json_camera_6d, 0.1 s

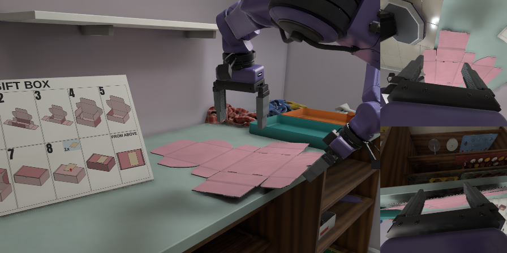R 340 118 987, -53 68 51, -56 18 -81, 94. L 116 -18 824, 8 92 38, -80 -17 58, 94. Base. Camera 1166, 2 -97 -23
{"right": {"position": [0.340, 0.118, 0.987], "rotation": [0.639, 0.715, -0.282, -0.558, 0.179, -0.810], "gripper": 0.094}, "left": {"position": [0.116, -0.018, 0.824], "rotation": [-0.600, 0.349, -0.720, -0.796, -0.168, 0.582], "gripper": 0.094}, "base": [0.000, 0.000, 0.000]}

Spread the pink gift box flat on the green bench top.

{"right": {"position": [0.334, 0.116, 0.990], "rotation": [0.639, 0.716, -0.282, -0.558, 0.179, -0.810], "gripper": 0.094}, "left": {"position": [0.116, -0.017, 0.824], "rotation": [-0.600, 0.349, -0.720, -0.796, -0.168, 0.582], "gripper": 0.094}, "base": [0.000, 0.000, 0.000]}
